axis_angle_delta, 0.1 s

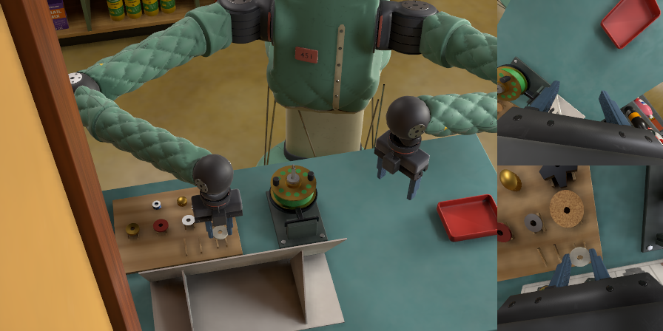R 764 -185 54, 0 0 -100, -32 95 0, 35. L 689 213 203, 0 0 -100, 62 79 0, 75. Camera 1808 104 1514, -65 -13 -75, -16 99 -4

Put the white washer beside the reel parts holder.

right position: -0.1 0.0 -1.4; rotation: 0.62 -0.71 0.34 0.1; gripper: 3.0
left position: 0.0 0.0 0.0; rotation: 0.27 -0.47 0.84 0.1
